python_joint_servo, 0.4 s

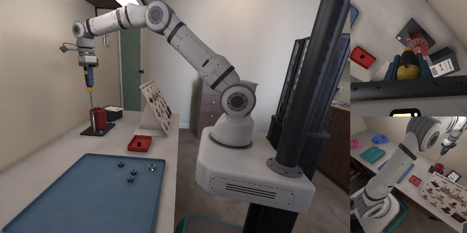R joints 6 44 58 0 78 -64, 732 -76 1050, 0 -1 -100, 84 -54 0, 31. Torso joints 484. Base. Camera 156 613 1164, 19 -93 -31, -97 -22 6
arm.servo_j([0.111, 0.774, 1.008, -0.007, 1.363, -1.115])
arm.gripper.move(0.031)
torso.move(0.484)
base.move(0.000, 0.000, 0.000)

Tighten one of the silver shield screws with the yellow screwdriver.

arm.servo_j([0.111, 0.780, 1.013, -0.007, 1.352, -1.115])
arm.gripper.move(0.022)
